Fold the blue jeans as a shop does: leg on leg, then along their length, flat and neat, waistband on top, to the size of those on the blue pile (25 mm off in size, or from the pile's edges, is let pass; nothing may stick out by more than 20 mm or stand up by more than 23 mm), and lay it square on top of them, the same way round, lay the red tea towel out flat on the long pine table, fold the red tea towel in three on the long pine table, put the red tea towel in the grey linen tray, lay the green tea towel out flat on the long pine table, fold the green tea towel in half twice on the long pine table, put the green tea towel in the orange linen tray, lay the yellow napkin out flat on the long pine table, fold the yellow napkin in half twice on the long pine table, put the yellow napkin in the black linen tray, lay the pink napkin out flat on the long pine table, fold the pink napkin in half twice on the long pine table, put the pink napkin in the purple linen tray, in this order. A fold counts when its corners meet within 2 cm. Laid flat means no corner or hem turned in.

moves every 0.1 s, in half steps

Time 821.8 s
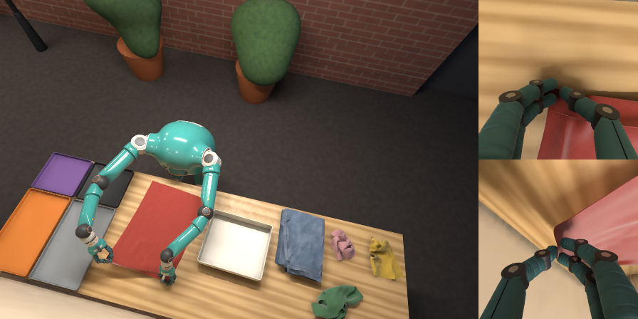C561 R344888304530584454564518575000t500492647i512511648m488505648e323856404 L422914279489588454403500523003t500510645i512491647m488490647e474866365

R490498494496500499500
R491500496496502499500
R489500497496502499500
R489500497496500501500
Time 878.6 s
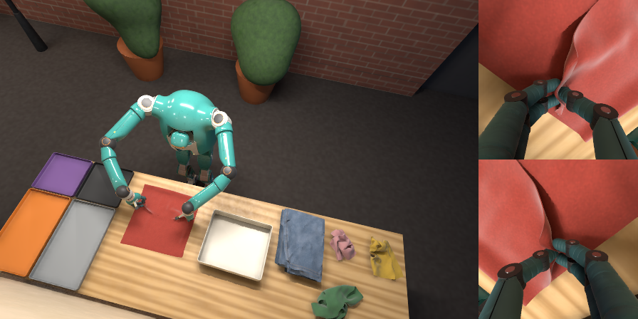C561 R367912393517599505418516445000t500491645i512500646m488502647e330832456 L444912375488599512452484586000t500508645i512495647m488497647e506834414

hold
hold
hold
hold
R500500500502500500500t500525485i500481489m500479488 Lt500475485i500521488m500519489
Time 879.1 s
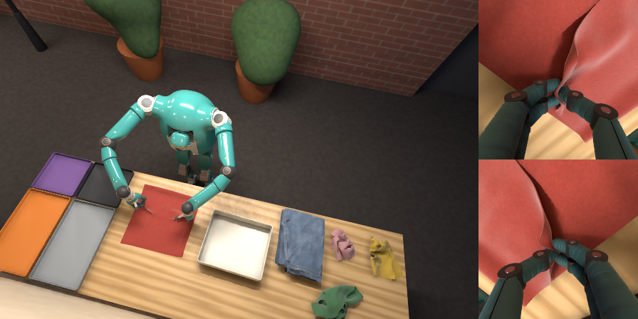C561 R367912393516599505418516445000t500491645i512500646m488502647e330832456 L444912374488599511451484586000t500508645i512495647m488497647e505834414

Rt500514492i500493495m500491494 Lt500487492i500509494m500508494
Rt500491499i500517500m500515499 Lt500510499i500487499m500485500
Rt500475501i500528501m500525500 Lt500525501i500473500m500470500
Rt500471501i500535500m500533500 Lt500529502i500474501m500470501
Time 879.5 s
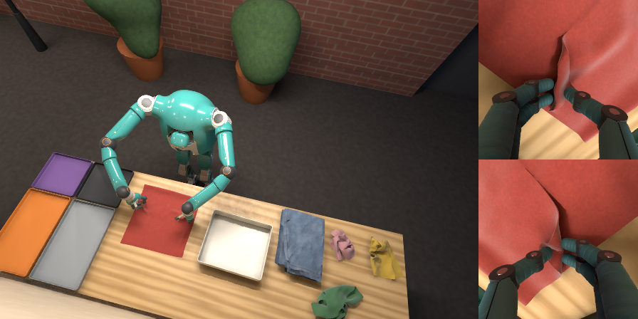C561 R367912393516599505418516445023t500478645i512518647m488518647e331832455 L444912374488599511451484586026t500522645i512480647m488479647e505834414

Rt500477501i500525500 Lt500522501i500478500m500478500
Rt500490500i500513500m500513500 Lt500510500i500489500m500490500
Rt500498500i500504500
Rm500501500
